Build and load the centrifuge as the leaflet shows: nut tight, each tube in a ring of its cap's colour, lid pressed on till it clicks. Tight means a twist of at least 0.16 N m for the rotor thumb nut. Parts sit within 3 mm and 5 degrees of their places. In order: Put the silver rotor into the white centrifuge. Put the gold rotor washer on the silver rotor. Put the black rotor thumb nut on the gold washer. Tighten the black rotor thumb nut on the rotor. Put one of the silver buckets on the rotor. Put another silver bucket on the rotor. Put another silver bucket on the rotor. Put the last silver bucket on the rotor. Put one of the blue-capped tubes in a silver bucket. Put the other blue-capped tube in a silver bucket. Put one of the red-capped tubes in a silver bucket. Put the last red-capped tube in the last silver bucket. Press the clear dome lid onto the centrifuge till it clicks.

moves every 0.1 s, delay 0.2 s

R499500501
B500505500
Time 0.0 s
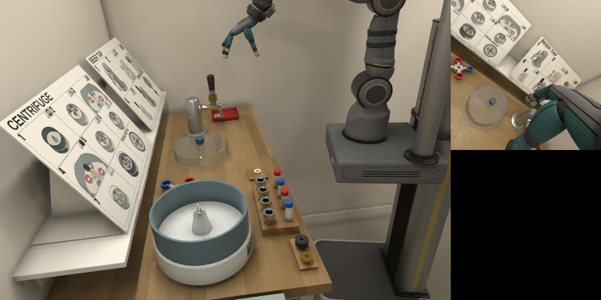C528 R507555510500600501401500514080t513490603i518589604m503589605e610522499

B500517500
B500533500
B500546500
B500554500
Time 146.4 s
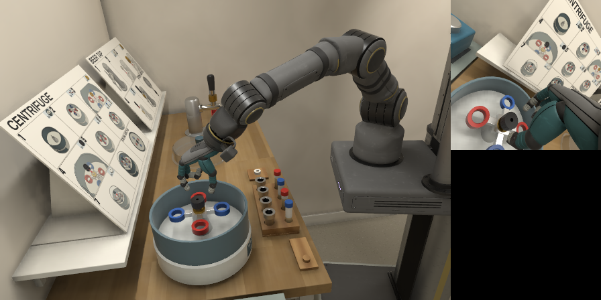C528 R478597391499600501403499524027t513512604i513567606m506536562e571541431

R517500506500487499500
R518500507500486499500
R520499507500485500500
R520499507500484500500
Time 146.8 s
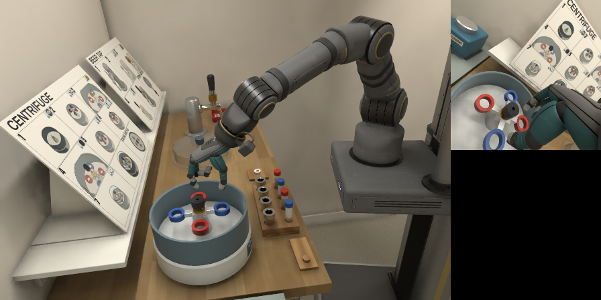C528 R483597393499600501401499512027t513512604i513567606m506536562e576535436

R521499507500484500500
R521499508500483499500
R521498509500483499500
R521498509500482500500
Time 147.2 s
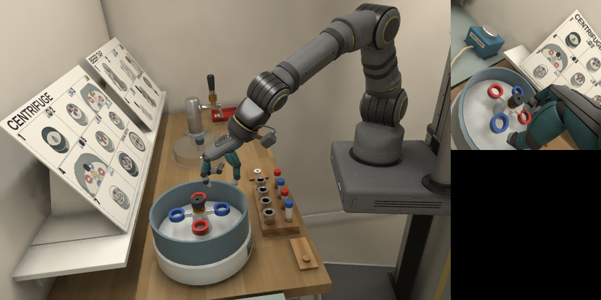C528 R491597394499600501400499492027t513512604i513567606m506536562e582529443

R521499509500481500500
R522500508500481500500
R521501509500481499500
R522503509500481499500
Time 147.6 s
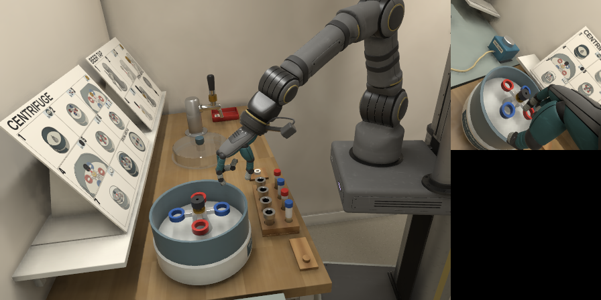C528 R499597397499600500405499470027t513512604i513567606m506536562e587526451

R522507509500481499500
R523512508500481499500
R522516508500481499500
R520518508500481500500
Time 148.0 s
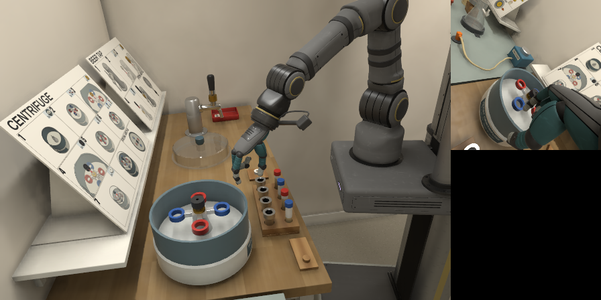C528 R507599399499600500414499449027t513512604i513567606m506536562e591524456

R516519507500481500500
R512518505500482500500
R508518503500485500500
R505517502500488500500
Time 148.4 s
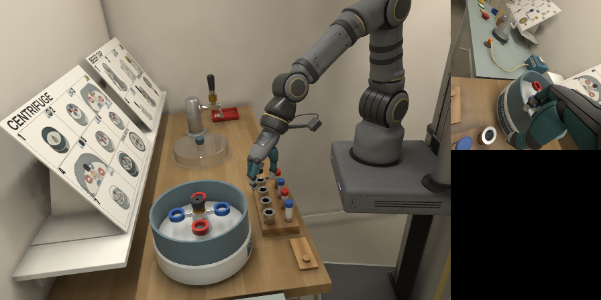C528 R514605402499600500428499431027t513512604i513567606m506536562e592524458

R503517502
R501518502
R501517501500499500500
R501517501
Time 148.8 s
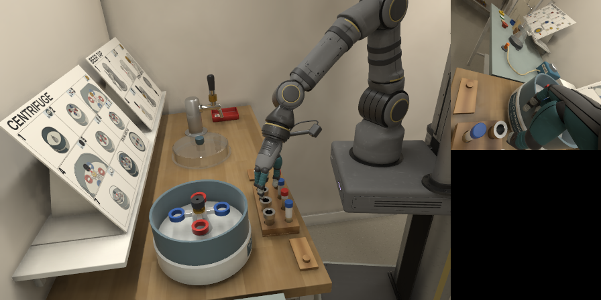C528 R516611402499600500437500422027t513512604i513567606m506536562e590524457

R501516501
R500515502
R500513501
R500510501
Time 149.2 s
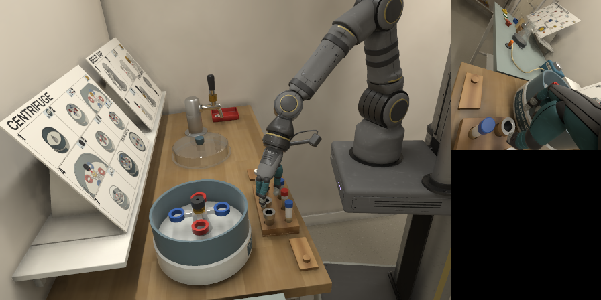C528 R517617402499600500438500422027t513512604i513567606m506536562e587525456

R500506500
R500503501
hold
hold
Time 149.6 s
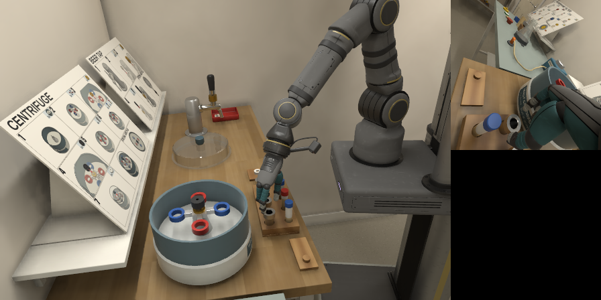C528 R517621402499600500438500422027t513512604i513567606m506536562e585526455

hold
R500500500
R499502500
R498504500
R498505500
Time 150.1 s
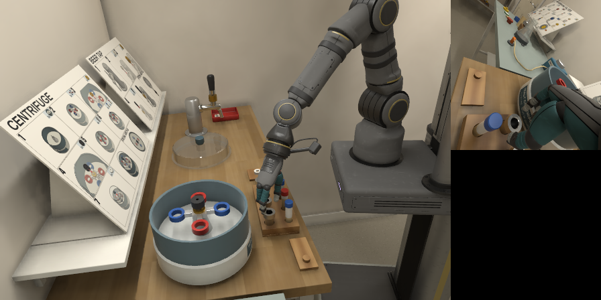C528 R517621402499600500438500422027t513512604i513567606m506536562e585526455

R499506500
R499507501
R500507501
R500506501
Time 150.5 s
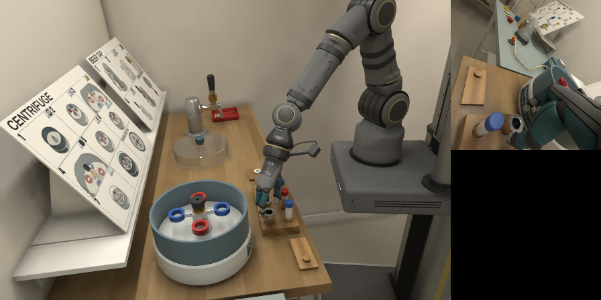C528 R516624402499600500438500422027t513512604i513567606m506536562e583526455

R500505501
R500504501
R500503501
hold
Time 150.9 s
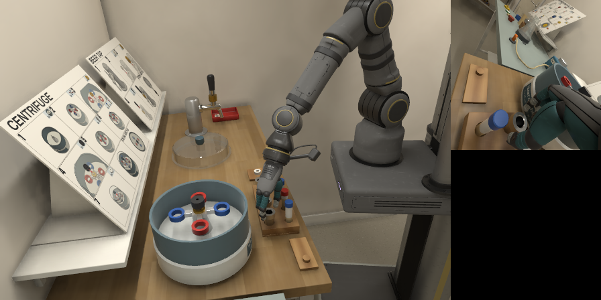C528 R516626402499600500438499422027t513512604i513567606m506536562e581527455

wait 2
Rt500502500i500497500
Rt500505500i500495500
Ri500495500
Rt500505500i500494500
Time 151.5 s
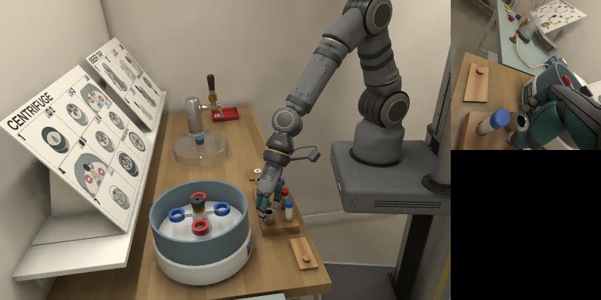C528 R517626402499600500438500422024t513513604i513564606m506536562e581527455

Rt500504500i500494500
Rt500504500i500494500
Rt500504500i500494499
Rt500501500i500497499
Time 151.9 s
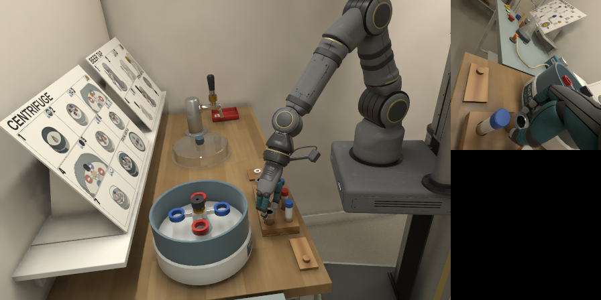C528 R517626402499600500438500422016t513518604i513558606m506536562e581527455

Rt501504499i501494498
Rt501509498i502491498m500500498
Rt501511497i502489497m500500497
Rt500511498
